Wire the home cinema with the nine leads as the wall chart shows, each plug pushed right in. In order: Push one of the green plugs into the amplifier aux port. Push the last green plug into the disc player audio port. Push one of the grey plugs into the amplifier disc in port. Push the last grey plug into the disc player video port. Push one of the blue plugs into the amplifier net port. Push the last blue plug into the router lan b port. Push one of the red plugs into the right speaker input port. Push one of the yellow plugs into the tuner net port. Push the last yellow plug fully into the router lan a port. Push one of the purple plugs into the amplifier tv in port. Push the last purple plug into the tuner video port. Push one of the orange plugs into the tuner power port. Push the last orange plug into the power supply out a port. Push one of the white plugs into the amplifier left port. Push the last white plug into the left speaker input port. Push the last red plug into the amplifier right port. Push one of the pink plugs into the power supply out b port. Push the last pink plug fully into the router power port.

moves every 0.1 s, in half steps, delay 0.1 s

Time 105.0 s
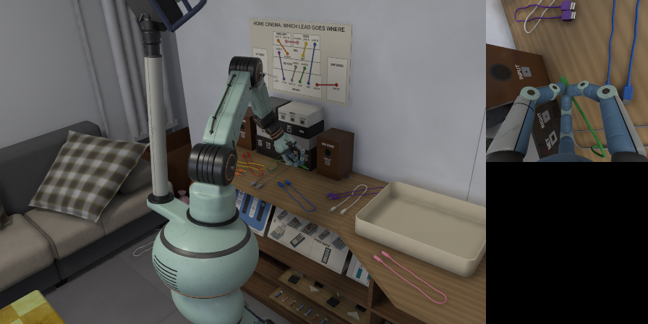C527 R545706648561578487422562507003t500489646i508503638m492503637e494591601

R469488524489458474500
R468490521490456472500
R468490521492454473500
R467488523495454476500
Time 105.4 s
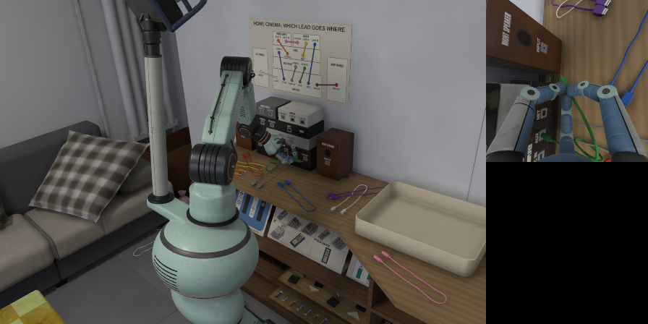C527 R539704653575566502436574482003t500489646i508503638m492503637e488591603

R467488523496452477500
R468488526498452480500
R467486528499452480500
R469486528502452484500
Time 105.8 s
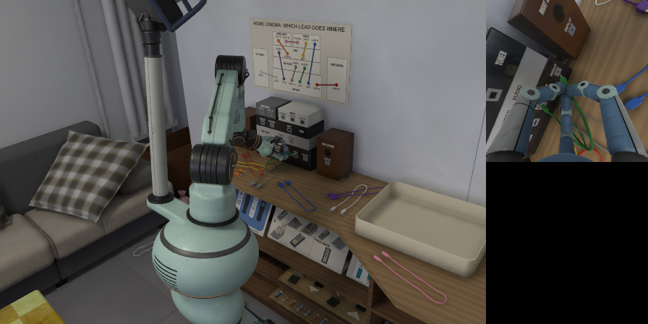C527 R532700660580553529459582460003t500489646i508504638m492503637e483589603

R473488530505454489500
R478488532507458492500
R488490534507464494500
R502496538506472496500
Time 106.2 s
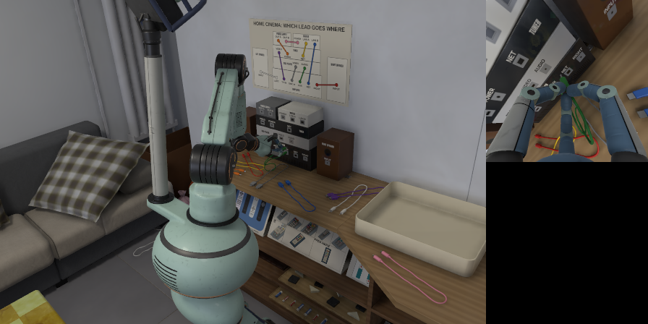C527 R526698667570545555481586454003t500489646i508504638m492503637e483588602

R516500539505482498500
R523502533503490499500
R523500524
R513500512
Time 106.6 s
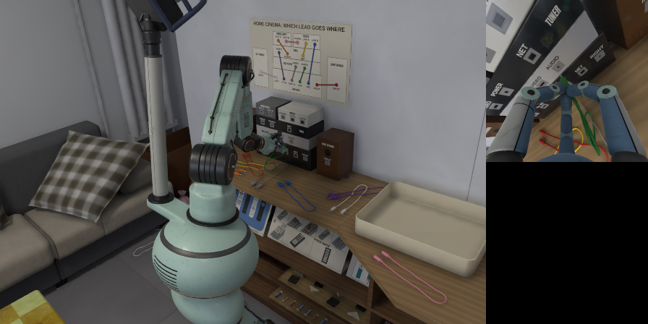C527 R530697675564543564488588454003t500489646i508504638m492503637e488590603

hold
hold
R501502503
R505502504503502499500
R507502505503504497500
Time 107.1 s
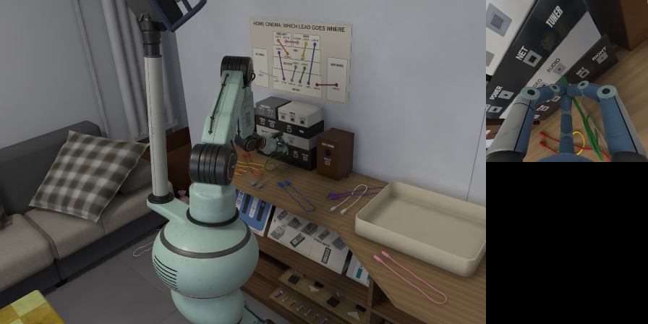C527 R530698676564543564488588454003t500489646i508504638m492503637e488590603

R506502507502504496500
R504502506501504498500
R503502503503504499500
R505500504
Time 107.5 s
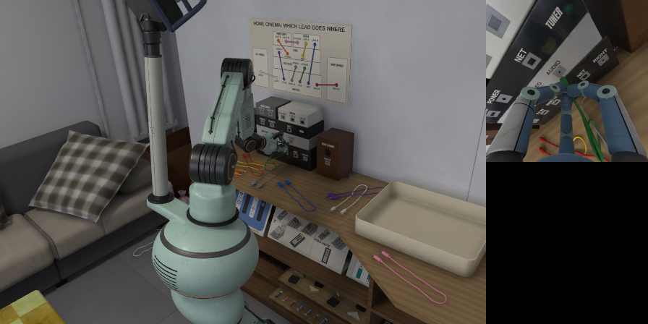C527 R531698677566541563488589455003t500489646i508503638m492503637e488592604

R504500506
R504500506
R506500507
R507500505
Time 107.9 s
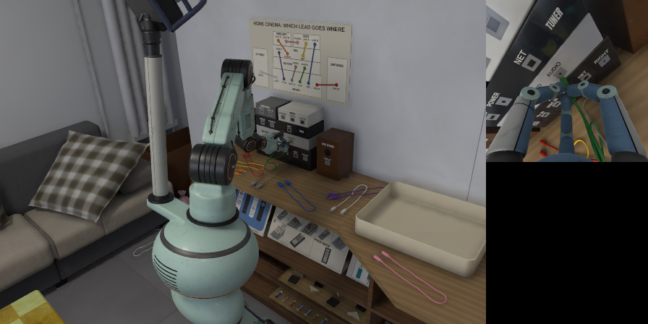C527 R532698678567540562488589456003t500489646i508503638m492503637e488593605

R507500505
R505500504
R505500504
hold
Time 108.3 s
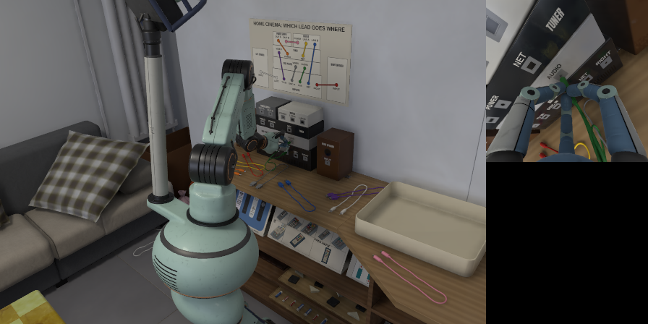C527 R534698679567540562488589456003t500489646i508504638m492503637e489594605

R503500503
hold
hold
R505500504
R508498507
